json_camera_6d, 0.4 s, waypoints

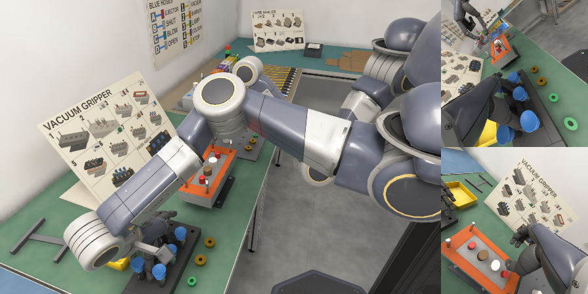R -48 -22 805, -1 82 57, -98 -11 14, 34, tips 15 22 124, 24 71 125, 6 71 126, -10 40 66, -21 39 60. L -138 247 631, 4 81 59, -30 57 -76, 96, tips 17 1 125, 20 -91 126, 5 -153 102, -18 -145 97, -38 -123 85. Base. Camera 1411, 0 -82 -57
{"right": {"position": [-0.048, -0.022, 0.805], "rotation": [-0.179, 0.564, -0.806, -0.984, -0.111, 0.141], "gripper": 0.034, "thumb": [0.015, 0.022, 0.124], "index": [0.024, 0.071, 0.125], "middle": [0.006, 0.071, 0.126], "ring": [-0.010, 0.040, 0.066], "little": [-0.021, 0.039, 0.060]}, "left": {"position": [-0.138, 0.247, 0.631], "rotation": [0.955, 0.145, -0.261, -0.296, 0.574, -0.763], "gripper": 0.096, "thumb": [0.017, 0.001, 0.125], "index": [0.020, -0.091, 0.126], "middle": [0.005, -0.153, 0.102], "ring": [-0.018, -0.145, 0.097], "little": [-0.038, -0.123, 0.085]}, "base": [0.000, 0.000, 0.000]}

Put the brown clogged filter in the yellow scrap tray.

{"right": {"position": [-0.037, 0.026, 0.778], "rotation": [-0.343, 0.540, -0.769, -0.939, -0.205, 0.275], "gripper": 0.034, "thumb": [0.015, 0.022, 0.124], "index": [0.024, 0.071, 0.125], "middle": [0.006, 0.071, 0.126], "ring": [-0.010, 0.040, 0.065], "little": [-0.021, 0.039, 0.060]}, "left": {"position": [-0.138, 0.246, 0.630], "rotation": [0.955, 0.145, -0.260, -0.295, 0.574, -0.763], "gripper": 0.093, "thumb": [0.018, -0.010, 0.127], "index": [0.020, -0.080, 0.126], "middle": [0.005, -0.153, 0.102], "ring": [-0.018, -0.145, 0.098], "little": [-0.038, -0.123, 0.085]}, "base": [0.000, 0.000, 0.000]}
